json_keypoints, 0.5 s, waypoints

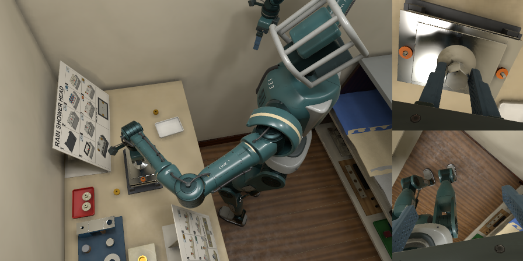R 249 -251 347, 0 0 -100, 0 -100 0, 110. L 476 396 113, 0 0 -100, 66 -75 0, 30. Base. Camera 90 779 1195, 19 -48 -85, -89 -46 6
{"right": {"points": [249.4, -250.9, 467.3, 249.3, -186.0, 347.3, 249.3, -316.0, 347.4]}, "left": {"points": [476.0, 396.4, 233.3, 492.9, 377.4, 113.4, 459.8, 415.3, 113.3]}, "base": [0.0, 0.0, 0.000]}

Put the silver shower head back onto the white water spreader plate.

{"right": {"points": [249.3, -250.9, 467.4, 249.2, -185.9, 347.3, 249.2, -315.9, 347.4]}, "left": {"points": [475.4, 396.1, 232.7, 483.1, 387.9, 112.8, 469.8, 402.8, 112.6]}, "base": [-0.1, 0.0, 0.000]}
